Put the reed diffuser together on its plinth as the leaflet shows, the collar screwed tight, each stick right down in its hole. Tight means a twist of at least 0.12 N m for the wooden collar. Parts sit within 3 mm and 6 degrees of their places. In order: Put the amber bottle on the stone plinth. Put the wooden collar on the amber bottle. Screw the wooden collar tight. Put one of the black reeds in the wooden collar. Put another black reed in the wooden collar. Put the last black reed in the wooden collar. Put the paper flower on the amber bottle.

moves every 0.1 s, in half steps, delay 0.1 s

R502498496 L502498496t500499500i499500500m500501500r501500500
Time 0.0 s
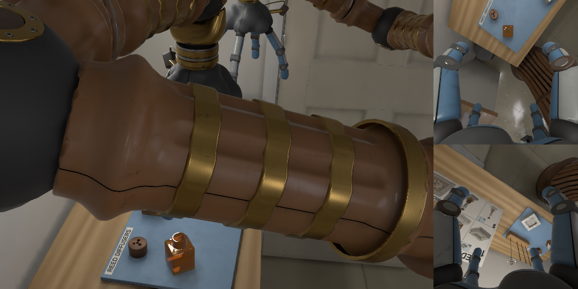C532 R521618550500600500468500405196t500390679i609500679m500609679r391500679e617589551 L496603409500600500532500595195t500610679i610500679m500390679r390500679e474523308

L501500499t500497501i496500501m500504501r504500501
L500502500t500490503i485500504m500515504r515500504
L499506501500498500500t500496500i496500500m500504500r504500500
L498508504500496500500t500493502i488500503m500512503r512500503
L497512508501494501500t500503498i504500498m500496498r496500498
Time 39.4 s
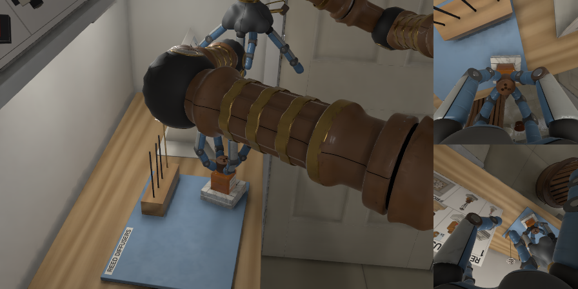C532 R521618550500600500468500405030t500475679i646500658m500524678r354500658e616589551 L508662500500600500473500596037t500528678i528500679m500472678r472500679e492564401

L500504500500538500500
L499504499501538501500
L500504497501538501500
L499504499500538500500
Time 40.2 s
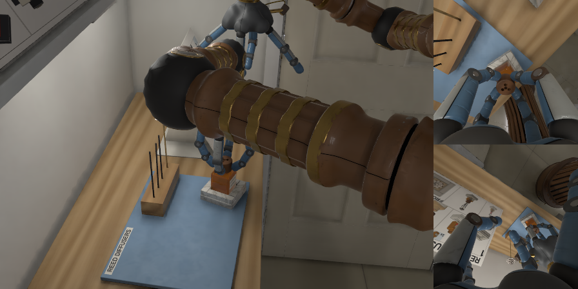C532 R521618550500600500468500405030t500475679i646500658m500524678r354500658e616589551 L508662500500600499525500597037t500528678i528500679m500472678r472500679e492565401

L501504499501536501500
L499504499500522500500
hold
hold
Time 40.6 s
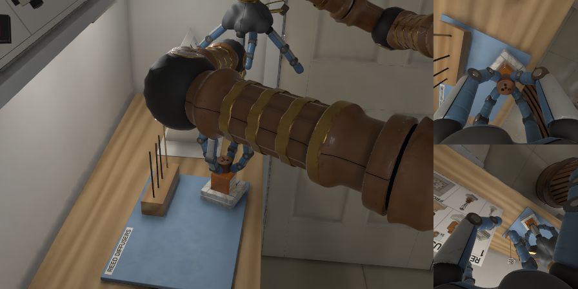C532 R521618550500600500468500405030t500475679i646500658m500524678r354500658e616589551 L508662500500600499551501586037t500528678i528500679m500472678r472500679e492565401

L500502497501516501500i486501494m501513495r516501493
L499502499501534501500t500493496i487501494m501511495r514501493
L500504500500538500500t500493497i488501495m501510496r513500494
L501504499501538499500t500494497i489502495
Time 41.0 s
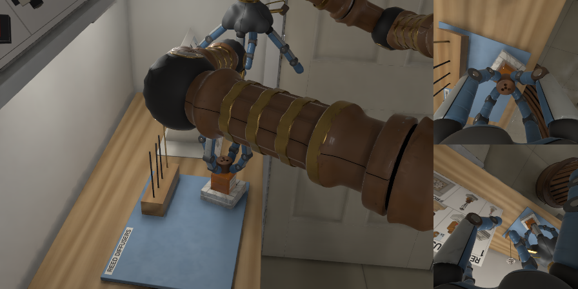C532 R521618550500600500468500405030t500475679i646500658m500524678r354500658e616589551 L508662500500600500561501579037t500528678i528500679m500472678r472500679e492565401

L501504499501540499500t500494498m501509496r512501495
L501504499501540501500i490501496
L501502499501538501500t500494498
L501502499500538500500m500508497r511500495
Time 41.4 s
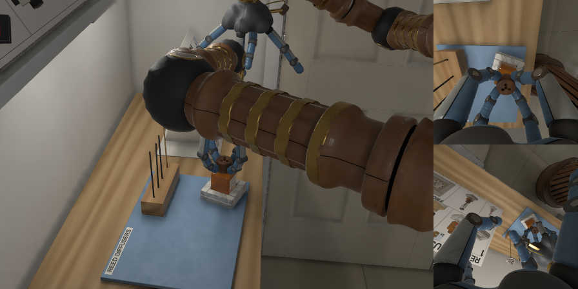C532 R521618550500600500468500405030t500475679i646500658m500524678r354500658e616589551 L508662501500600500582500558037t500529678i528501679m500472678r472500679e492565400

L501504499500538500500
L501504499500538500500
L501504499500540500500
L501504499500540500500
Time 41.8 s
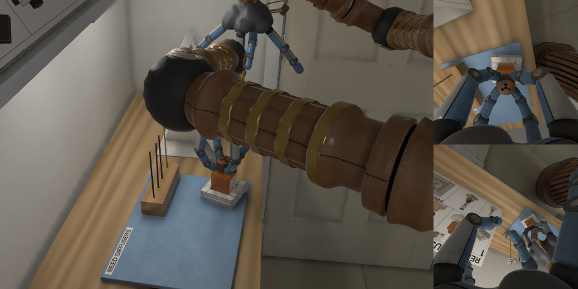C532 R521618550500600500468500405030t500475679i646500658m500524678r354500658e617589551 L508662501500600500595500532037t500529679i528501679m500472678r472500679e492566401

L501504499500538500500i491501496
L501504499500538500500
L500504497500540500500
L502502496500540500500
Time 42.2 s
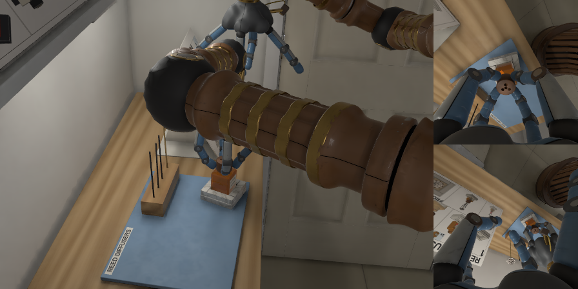C532 R521618550500600500468500405030t500475679i646500658m500524678r354500658e617589551 L508662501500600500600500503037t500529679i528501679m500472678r471500679e492566401

L502504496501538499500
L503504497501536499500
L503502497500522500500
hold
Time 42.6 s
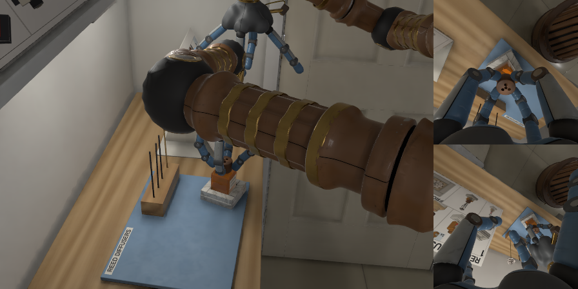C532 R521618550500600500468500405030t500475679i646500658m500524678r354500658e617589551 L508663500500600500597500474037t500529679i528501679m500472678r472500679e491566400

hold
L501502499500516500500
L500502497500534500500
L502504496500540500500
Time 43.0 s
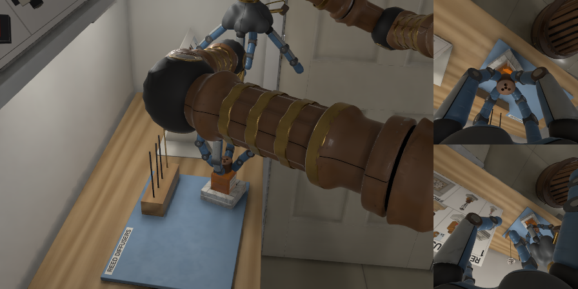C532 R521618550500600500468500405030t500475679i646500658m500524678r354500658e617589551 L508662501500600500595500470037t500529679i528501679m500472678r472500679e492566400

L502504496500538500500
L502502496500538500500
L502502496500540500500i491500496r510501496
L500502497500540500500
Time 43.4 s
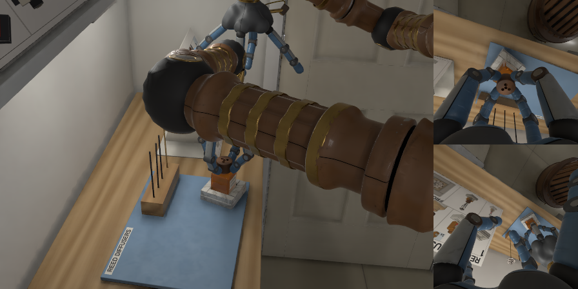C532 R521618550500600500468500405030t500475679i646500658m500524678r354500658e617589551 L508663500500600500581500441037t500529679i528501679m500472678r472500679e491566400

L500502497500538500500
L502502496500538500500
L500502497500538500500
L500502497500538500500
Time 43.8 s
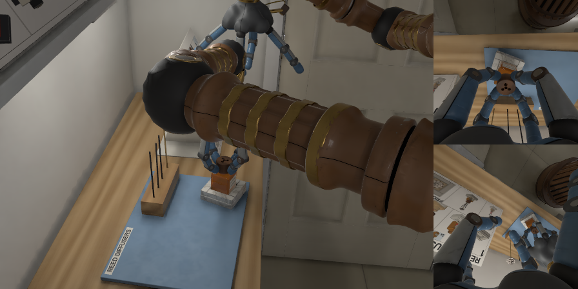C532 R521618550500600500468500405030t500475679i646500658m500524678r354500658e617589551 L508663500500600500560500420037t500529679i528500679m500472678r472500679e491566400

L500502497500540500500
L503504497500540500500
L503504497500538500500
L500502497500538500500
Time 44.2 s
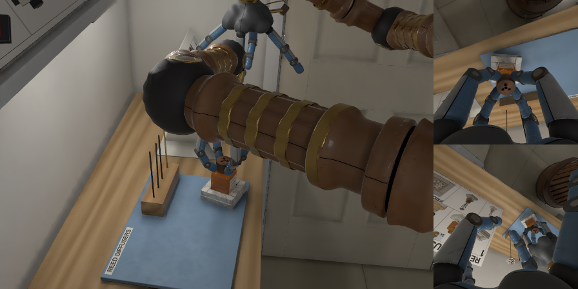C532 R521618550500600500468500405030t500475679i646500658m500524678r354500658e617589551 L508663501500600500534500406037t500529679i528501679m500472678r472501679e491567400

L500504497500538500500
L500504497500538500500
L500502497500536500500
L500502497500524500500
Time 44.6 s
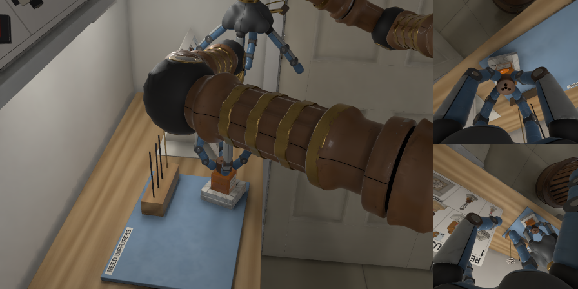C532 R521618550500600500468500405030t500475679i646500658m500524678r354500658e617589551 L508663501500600500506500400037t500529679i528501679m500472678r472501679e492567400

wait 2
L500500497
L500498497t500495498i493500497m500505498r508500497
Lt500498499i498500499m500502499r503500499
Lt500501500i501500500m500499500r499500500
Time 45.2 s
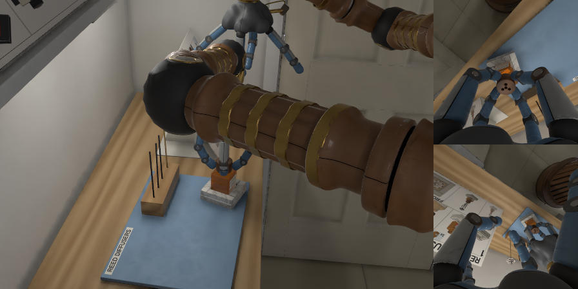C532 R521618550500600500468500405030t500475679i646500658m500524678r354500658e617589551 L508663501500600499495499400037t500529679i528501679m500472678r472500679e492567400

Lt500501500i501500500m500499500
Lt500502500i501500500m500498500r498500500
Lt500502500i502500500m500498500r497500500
Lt500506500i506500500m500495500r494500500
Lt500506500i508500500m500493500r493500500
Li506500500
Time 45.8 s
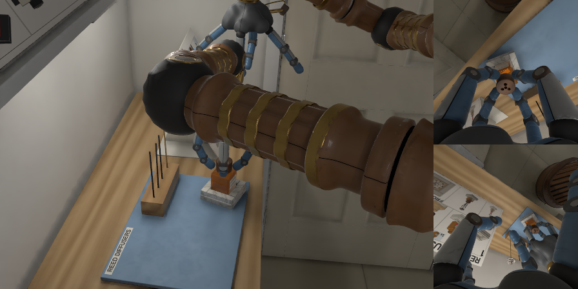C532 R521618550500600500468500405030t500475679i646500658m500524678r354500658e617589551 L508663501500600499495499400045t500533679i532501679m501468679r468500679e491567400

hold
L501498499501492501500
L500498497501460501500i500499500
L502498496500424500500
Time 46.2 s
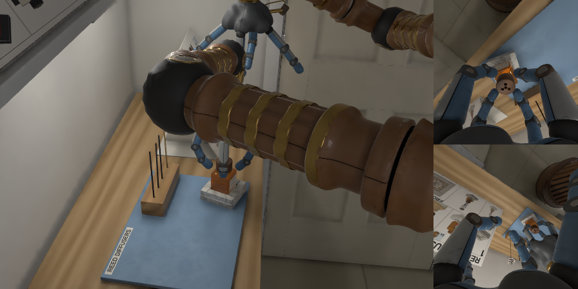C532 R521618550500600500468500405030t500475679i646500658m500524678r354500658e617589551 L508663501500600500498500400055t500537679i538501679m501463679r462500679e491567400

L502498496500408500500m499500500
L501498499500406500500
L501498499500406500500
L502498496500406500500
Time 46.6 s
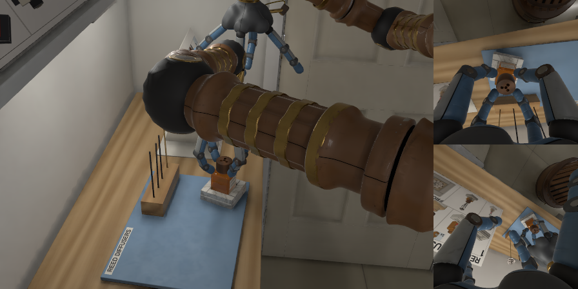C532 R521618550500600500468500405030t500475679i646500658m500524678r354500658e617589551 L508663501500600499558500419055t500537679i538500679m500463679r462500679e492566400

L502500496501406501500
L502500496501406501500
L502498496501406499500
L500498497501406499500
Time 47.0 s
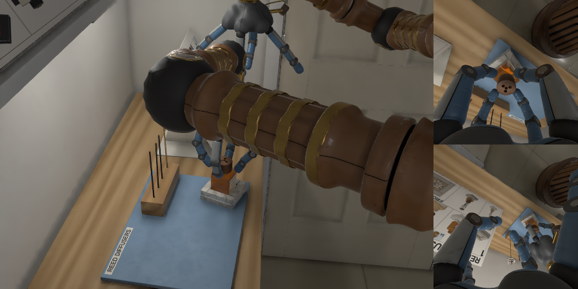C532 R521618550500600500468500405030t500475679i646500658m500524678r354500658e617589551 L508663501500600500598500478055t500537679i538500679m500463679r462500679e492566401

L500498497500406500500
L503498497500406500500
L503498497501406501500
L502498496501406501500
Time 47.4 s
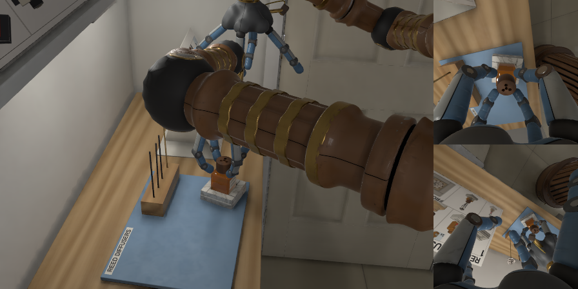C532 R521618550500600500468500405030t500475679i646500658m500524678r354500658e617589551 L508663501500600500587500549055t500537679i538500679m500463679r462500679e491565400

L502496496500404500500
L502498496500404500500
L501498499500406500500
L501498499500408500500
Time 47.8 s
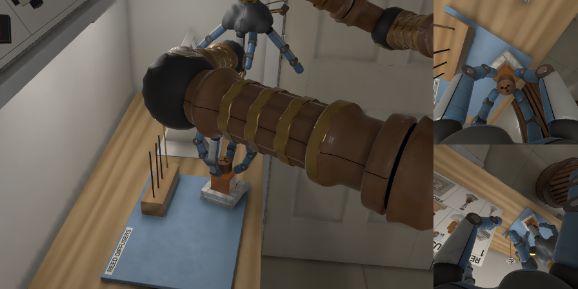C532 R521618550500600500468500405030t500475679i646500658m500524678r354500658e617589551 L508663500500600500540500592055t500537679i538500679m500463679r462500679e491565400

L503496497500406500500
L503496497500406500500
L502498496500406500500
L502498496500406500500e504510504
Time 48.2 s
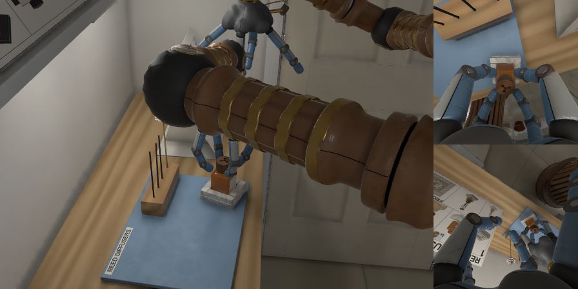C532 R521618550500600500468500405030t500475679i646500658m500524678r354500658e617589551 L508663501500600500461500592055t500537679i538500679m500463679r462500679e492564401

L500498497500406500500
L500498497500406500500
L502498496500406500500
L503498497500406500500
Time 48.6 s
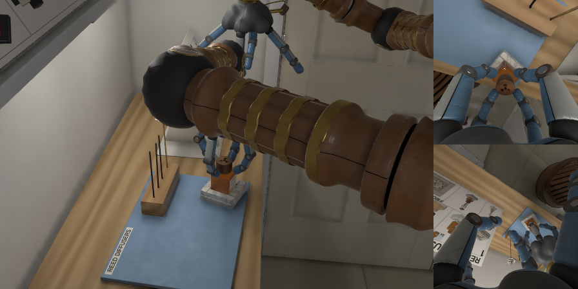C532 R521618550500600500468500405030t500475679i646500658m500524678r354500658e616589551 L508663501500600500409500542055t500537679i538500679m500463679r462500679e492564401

L501498499500406500500
L501498499500406500500
L502498496500424500500
L502498496500462500500
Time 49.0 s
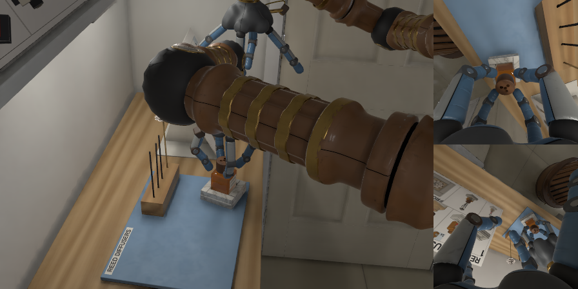C532 R521618550500600500468500405030t500475679i646500658m500524678r354500658e616589551 L508663501500600500404500471055t500537679i538500679m500463679r462500679e492563401

hold
hold
Lt500497500i497500500m500502500r503500500
Lt500495500i494500500m500505500r506500500
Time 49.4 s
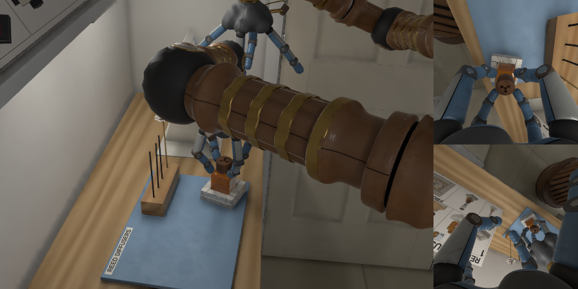C532 R521618550500600500468500405030t500475679i646500658m500524678r354500658e616589551 L508663500500600500410500455055t500537679i538500679m500463679r462500679e492563401

Lt500495500i494500500
Lt500495500i494500500m500505500r506500500
Lt500495500i494500500m500505500r506500500
Lt500495500i494500500m500505500r506500500
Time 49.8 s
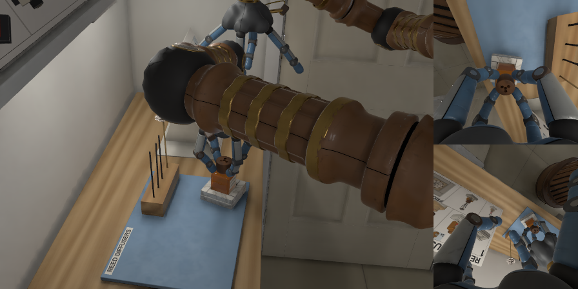C532 R521618550500600500468500405030t500475679i646500658m500524678r354500658e616589551 L508663500500600500410500456043t500531679i531500679m500468679r469500679e492563401

Lt500495500i498500499m500505500r506500500
Lt500498499i496500498m500502499r504500498
Lt500495497i491501496m500507497r508500496
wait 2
Lr507500497
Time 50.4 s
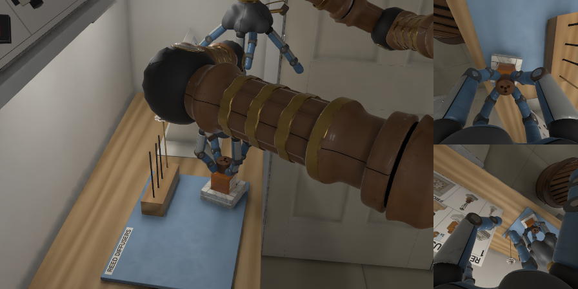C532 R521618550500600500468500405030t500475679i646500658m500524678r354500658e616589551 L508663500500600500410500456038t500528679i529500679m500471679r472500679e492563401

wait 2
L501498499500516500500
L501498499500532500500
L501498499501538501500
L503500497501538501500i491500496m501507497r508500496
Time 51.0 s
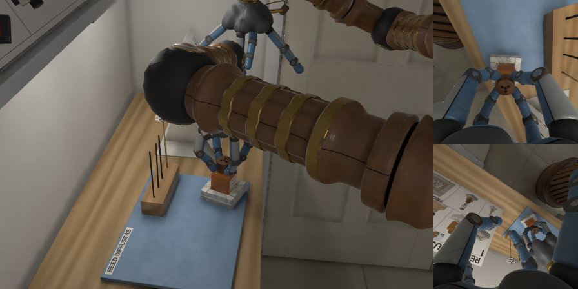C532 R521618550500600500468500405030t500475679i646500658m500524678r354500658e616589551 L508663501501600500406501467038t500528679i529500679m500471679r472500679e492563401

L502500496500538500500t500494497i490500495m501508496r509500495
L500498497500538500500i489500495
L500498497500538500500i490500496
L500498497500538500500m500509496r509500496
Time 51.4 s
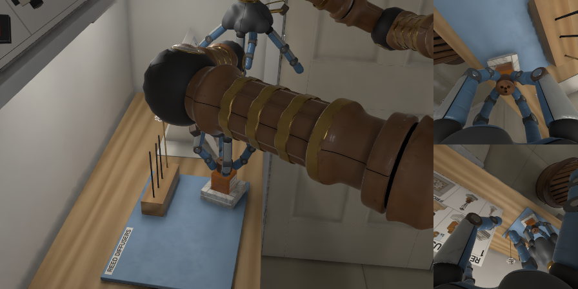C532 R521618550500600500468500405030t500475679i646500658m500524678r354500658e616589551 L508663501500600500400500496037t500528679i529500679m500471679r472500679e492563401

L502498496501538501500
L502498496501538501500
L500498497500538500500
L500498497500538500500
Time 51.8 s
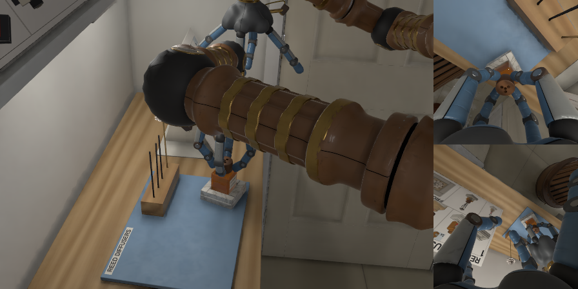C532 R521618550500600500468500405030t500475679i646500658m500524678r354500658e616589551 L508663500500600500403500525037t500528679i529499679m500471678r472500679e492564401

L500498497500538500500
L500498497500538500500
L502500496501538501500
L502500496501538501500
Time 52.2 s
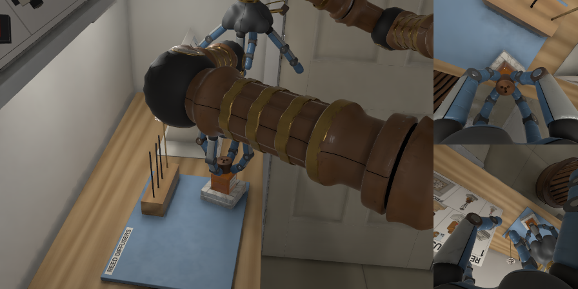C532 R521618550500600500468500405030t500475679i646500658m500524678r354500658e616589551 L508663501500600499415501553037t500528679i529499679m500471678r472500679e492564401

L500498497500538500500
L500500497500538500500
L500500497500538500500
L502498496500536500500
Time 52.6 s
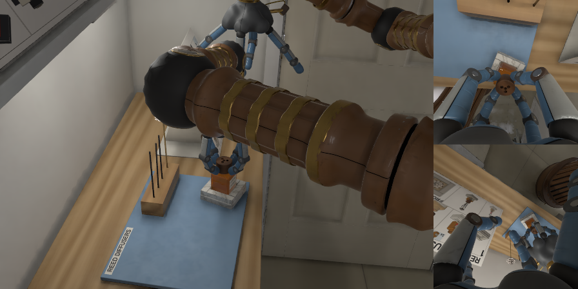C532 R521618550500600500468500405030t500475679i646500658m500524678r354500658e616589551 L508663501500600500434500575037t500528679i529499679m499471678r472500679e492565401

L502498496500522500500
hold
Lt500495498i491501496m501507497r508500497
Lt500496499i493501497m501506498r506500498
